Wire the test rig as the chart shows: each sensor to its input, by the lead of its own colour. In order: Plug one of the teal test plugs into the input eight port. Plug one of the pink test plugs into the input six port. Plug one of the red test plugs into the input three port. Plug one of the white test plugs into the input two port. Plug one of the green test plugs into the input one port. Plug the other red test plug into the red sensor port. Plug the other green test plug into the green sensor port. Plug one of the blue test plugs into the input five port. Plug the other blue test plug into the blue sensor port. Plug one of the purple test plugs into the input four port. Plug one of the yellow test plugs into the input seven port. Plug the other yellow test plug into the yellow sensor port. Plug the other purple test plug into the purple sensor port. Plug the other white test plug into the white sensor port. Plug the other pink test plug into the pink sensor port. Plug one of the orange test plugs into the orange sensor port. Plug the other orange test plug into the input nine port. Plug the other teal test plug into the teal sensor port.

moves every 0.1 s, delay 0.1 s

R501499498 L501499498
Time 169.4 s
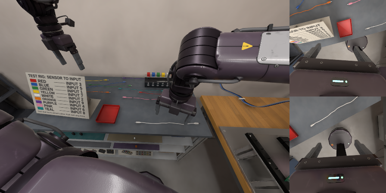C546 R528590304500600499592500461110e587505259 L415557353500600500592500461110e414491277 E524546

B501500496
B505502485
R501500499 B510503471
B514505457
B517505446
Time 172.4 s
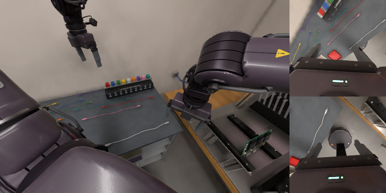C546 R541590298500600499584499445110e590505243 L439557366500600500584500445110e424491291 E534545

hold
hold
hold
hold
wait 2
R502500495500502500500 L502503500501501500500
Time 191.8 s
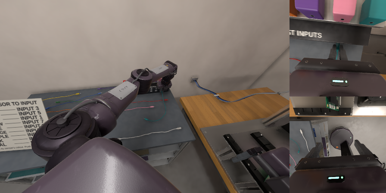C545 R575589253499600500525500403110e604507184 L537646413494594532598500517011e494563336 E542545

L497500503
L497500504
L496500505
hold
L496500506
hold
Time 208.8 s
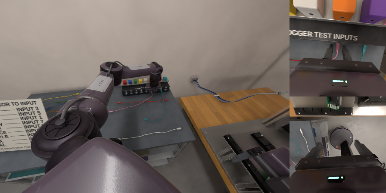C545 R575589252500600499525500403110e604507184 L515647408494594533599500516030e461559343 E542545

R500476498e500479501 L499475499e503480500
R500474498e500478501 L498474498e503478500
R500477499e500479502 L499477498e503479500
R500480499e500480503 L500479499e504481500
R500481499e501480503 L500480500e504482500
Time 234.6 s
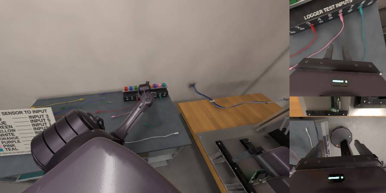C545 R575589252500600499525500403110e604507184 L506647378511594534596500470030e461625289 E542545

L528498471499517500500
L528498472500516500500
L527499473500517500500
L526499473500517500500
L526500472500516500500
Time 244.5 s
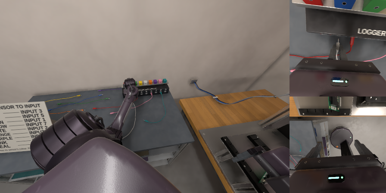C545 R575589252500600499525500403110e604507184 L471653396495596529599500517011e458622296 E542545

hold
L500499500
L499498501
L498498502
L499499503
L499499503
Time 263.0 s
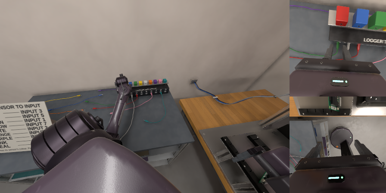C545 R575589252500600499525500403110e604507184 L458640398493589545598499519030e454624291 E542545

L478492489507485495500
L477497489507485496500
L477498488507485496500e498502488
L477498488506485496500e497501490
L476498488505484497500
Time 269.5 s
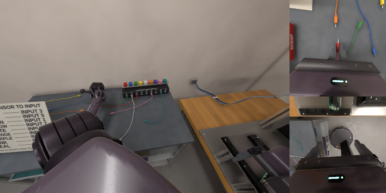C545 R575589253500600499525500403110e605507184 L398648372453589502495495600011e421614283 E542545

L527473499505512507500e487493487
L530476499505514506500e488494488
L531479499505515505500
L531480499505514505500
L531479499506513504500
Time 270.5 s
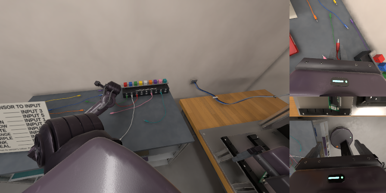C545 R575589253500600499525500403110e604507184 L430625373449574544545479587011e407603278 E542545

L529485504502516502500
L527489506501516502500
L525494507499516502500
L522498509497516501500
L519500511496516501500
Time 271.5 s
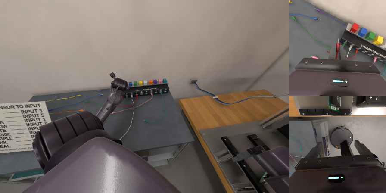C545 R575589253500600499525500403110e604507184 L454622384476577559588491547011e426618279 E542545

L510510513493514505500
L509509513493514505500
L508510517492513504500
L506511523491512502500
L503510526490509499500
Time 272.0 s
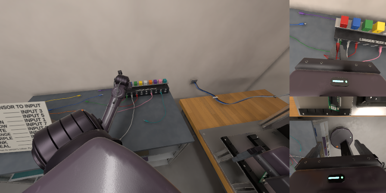C545 R575589253500600500525500403110e604507184 L459628393485584552597504522011e442623286 E542545

L501508525491504496500
L499505520493501495500
L498502513495500496500
L499501505
hold
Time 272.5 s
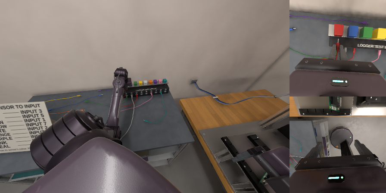C545 R575589252500600499525500403110e604507184 L459632404494591540599500516011e456621299 E542545

L500499499500500500500
hold
hold
L499497500
L498496501
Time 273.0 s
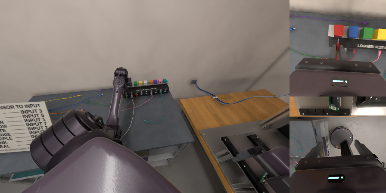C545 R575589252500600499525500403110e604507184 L459632404494591540599500516011e457620300 E542545

L498497501
L499498501
L499499501
L499499501
L499499502
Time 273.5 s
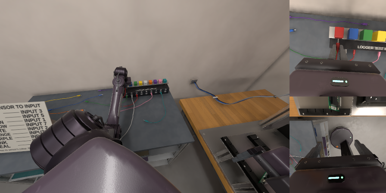C545 R575589252500600499525500403110e604507184 L458632406494591540599500516011e457620301 E542545

L500499502
L500499502
L499499502
hold
hold
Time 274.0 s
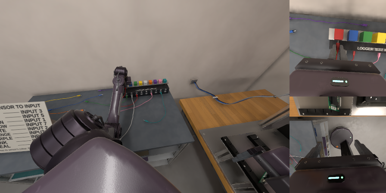C545 R575589253500600500525500403110e604507184 L458632407494592540599500516011e457619303 E542545

L499499502
L499499504
L499499506
L499499506
L499499507
L498499508
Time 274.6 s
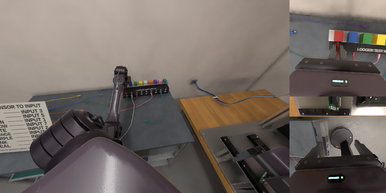C545 R575589253500600500525500403110e604507185 L458632409494592539599500516011e457618305 E542545

L498499508
L498499507
hold
hold
hold
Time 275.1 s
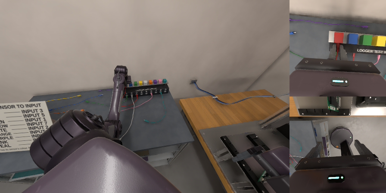C545 R575589253499600500525500403110e604507185 L458632411494592538599500516011e457617307 E542545

L498499504
L499499502
L499499500
L500499499
L500499498
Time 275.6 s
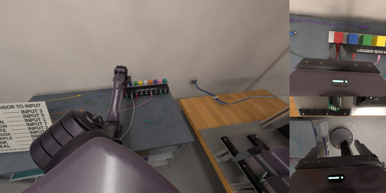C545 R575589253500600499525500403110e604507184 L458632410493592539599500516011e457618305 E542545

L500499497
hold
hold
L500499497500500500519
hold
hold
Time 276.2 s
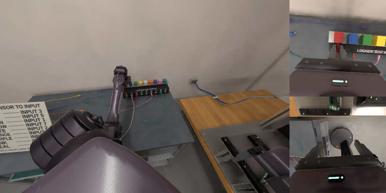C545 R575589252500600499525500403110e604507184 L458632409494591540599500516011e457618304 E542545

hold
hold
hold
hold
hold
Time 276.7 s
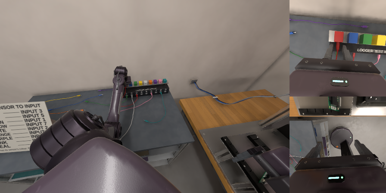C545 R575589252500600500525500403110e604507184 L458632409494591540599500516030e457619304 E542545

L500495499502500500500
L499489499504500500500
L498481498507500501500
L496476496509499502500
L484479491508494502500
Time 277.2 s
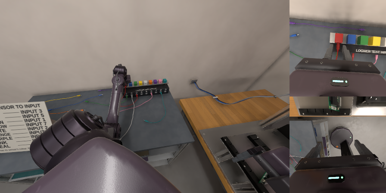C545 R575589252500600499525500403110e604507184 L457626409492588547599500516030e456619303 E542545

L470486487507489502500
L459495485503486502500
L455503483500484502500
L453506482499483502500
L453506482498483501500
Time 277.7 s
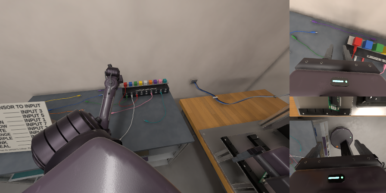C545 R575589253500600500525500403110e604507184 L438623402477584550592502539030e444620296 E542545

L453505483498483500500
L453507484499484500500
L454508487499484499500
L456508490499483498500
L458510492500483497500
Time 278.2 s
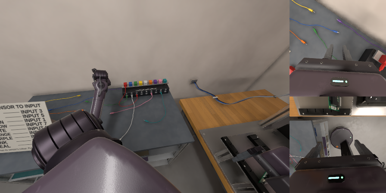C545 R575589253500600499525500403110e605507184 L410628393463586536573502568030e433618291 E542545

L459511494500484497500
L458511497501484497500
L458512499502485496500
L458513498502485495500
L459513498503485495500
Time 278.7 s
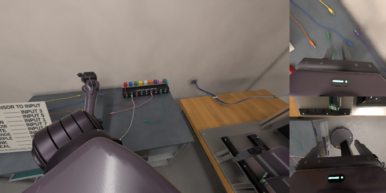C545 R575589253500600499525500403110e605507184 L389634392461588527552497585030e431616294 E542545

L461514498502485496500
L466515498500485496500
L479516497496489497500
L493515496494493497500
L499511496494496498500
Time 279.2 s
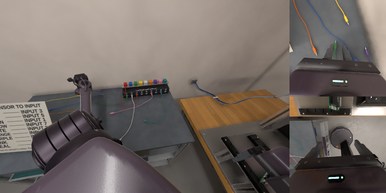C545 R575589253500600500525500403110e605507184 L372644391462591515529496596030e429611301 E542545

L501506497496498499500
L501502498
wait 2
L500499499
hold
L500501499
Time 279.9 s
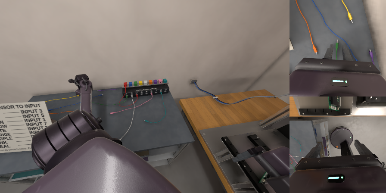C545 R575589253500600499525500403110e605507184 L372646391464593510526500597030e428609304 E542545

L500503498
L500507498
L499511497
L499515497500500501500
L499516498
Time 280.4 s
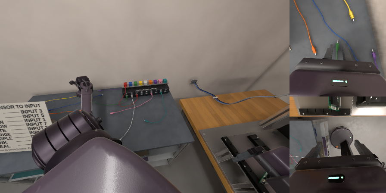C545 R575589253500600499525500403110e605507184 L372651390463593510526500597030e429610304 E542545

L500515498
L500512498
L500508499
L500504499
L500501499
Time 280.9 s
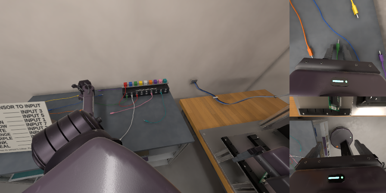C545 R575589253500600499525500403110e605507184 L372658390463592510526500597030e430611303 E542545

hold
hold
L500499499501500500470
hold
L500499499500500500500
hold
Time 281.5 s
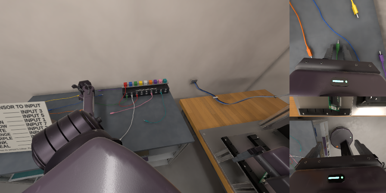C545 R575589253500600499525500403110e605507184 L372659390463592510526499597028e431611303 E542545

hold
hold
hold
hold
L500494499501500501500
L500488499502500501500
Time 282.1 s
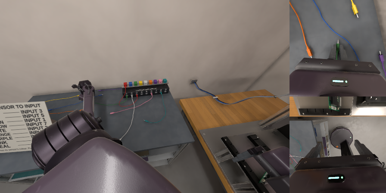C545 R575589253500600499525500403110e605507184 L372658390463592510526500597011e430611303 E542545

L502478499504500502500
L506471498505501503500
L521470495506504504500
L535473493506508505500
L543478491506509505500
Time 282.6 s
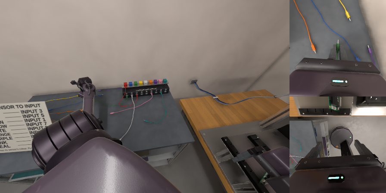C545 R576589252500600499525499403110e605507184 L380644389457588522532492594011e431616294 E542545

L545480492506509504500
L545481491505509503500
L545481491505510503500
L546482492506510503500
L546482492507509503500
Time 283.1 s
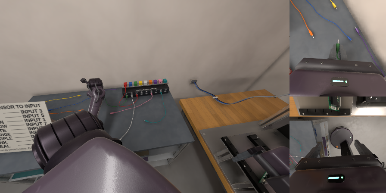C545 R575589253500600499525499403110e605507184 L403635385457582537548486587011e430619282 E542545

L546482493507509503500
L546482494506509502500
L544481494506509502500
L543481493506509502500
L545482495506510501500
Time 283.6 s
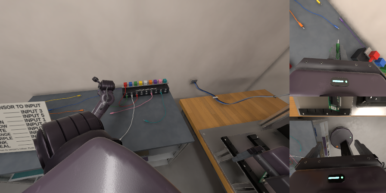C545 R575589253500600499525500403110e604507184 L427625382460574554563479575011e421615275 E542545

L548485497504512501500
L548490501500514501500
L547495505497515501500
L543500508494516502500
L538503509492516503500
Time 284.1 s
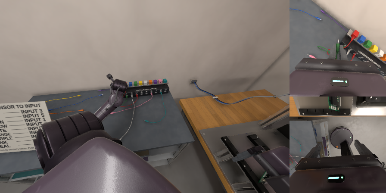C545 R575589253500600499525500403110e604507184 L453620383473573563579480557011e417611282 E542545

L533506510491515503500
L529508512491514503500
L526510513490513504500
L525511513490513505500
L525511514490513505500
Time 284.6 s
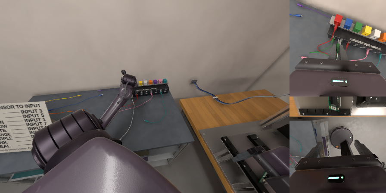C545 R575589253500600500525500403110e604507184 L470624390484582555593495536011e434619291 E542545

L525510515490512505500
L520511519490510503500
L515512524489508500500
L508509525489505496500
L502506523491502495500
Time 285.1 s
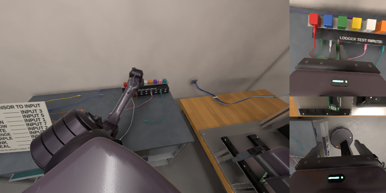C545 R575589253500600500525500403110e604507184 L481631402489591539598504517011e452618303 E542545

L499503516494500495500
L498501509497500497500
L498500503499500499500
hold
hold
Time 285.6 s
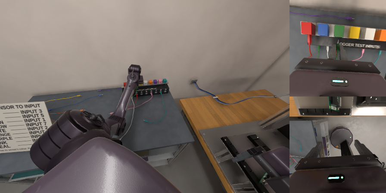C545 R575589252500600500525500403110e604507184 L481633409495595531599500516011e461615310 E542545

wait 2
L500499499
hold
L500498499501500500500
L500497499502500500500
L500497499503500500500
L500497500504500500500
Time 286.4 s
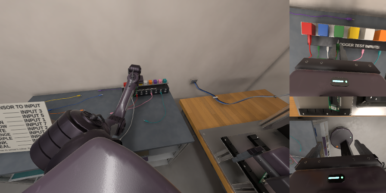C545 R575589252500600499525500403110e604507184 L481633409495594533599500516011e461615310 E542545

L499498500504500500500
L499498499503500500500
hold
hold
L500499499
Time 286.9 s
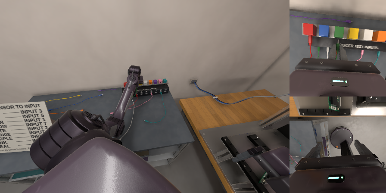C545 R575589252500600499525500403110e604507184 L481632409495593538599499516011e460616308 E542545

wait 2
L499499500
hold
L499499501
L500499501
L500499502
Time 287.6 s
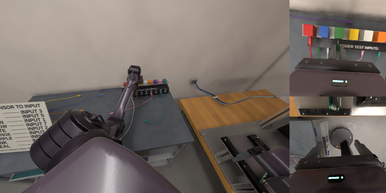C545 R575589252500600499525500403110e604507184 L480632410495593537599499516011e460616309 E542545

L500499503
L499499503
L499499504
L500500503
hold
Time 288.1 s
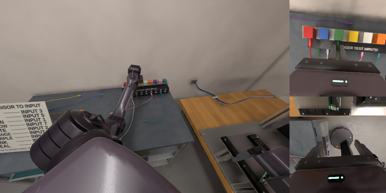C545 R575589253500600500525500403110e604507184 L480632412495593537599499516011e461615310 E542545

hold
L500500500
hold
L499500502
L499500505
L499500506
L498500507
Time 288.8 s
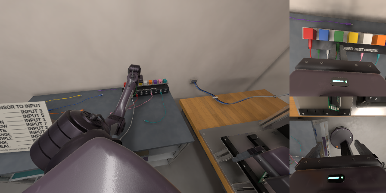C545 R575589253500600500525500403110e604507184 L480632413495593537599499516011e461614311 E542545

L498500508
L498500509
L499500507
L499500508
hold
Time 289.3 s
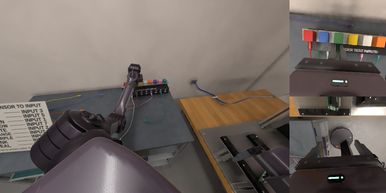C545 R575589253499600500525500403110e604507185 L480632415494593536599500516011e462613314 E542545

hold
L498500509
hold
hold
L498500510
hold
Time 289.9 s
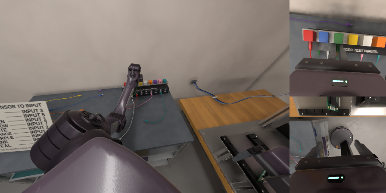C545 R575589253499600500525500403110e604507186 L480632415494593535599500516011e462613315 E542545

hold
L499499507
L499499505
L499499502
L500499499
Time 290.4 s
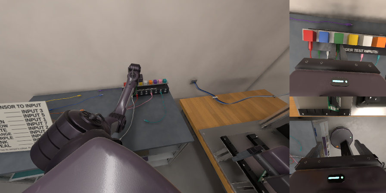C545 R575589253499600500525500403110e604507185 L480632415494593535599500516011e462613314 E542545

L500499498
L500499497
hold
hold
L500499497500500500519
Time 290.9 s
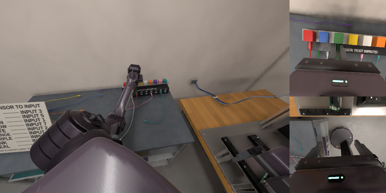C545 R575589252500600499525500403110e604507184 L480632413495592538599499516011e461614311 E542545

hold
hold
hold
hold
hold
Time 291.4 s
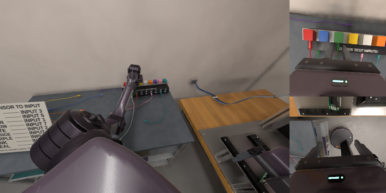C545 R575589252500600500525500403110e604507184 L480632413495592538599499516030e461615311 E542545

hold
hold
hold
L500496499502500501500
L500492498503500501500
L500486497505500501500
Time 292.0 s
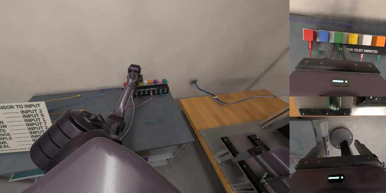C545 R575589252500600499525500403110e604507184 L480631413494592539599500516030e460615311 E542545

L499480497508500501500
L498477494510500501500
L498476491511500502500
L498480489511500502500
L497486488509500501500
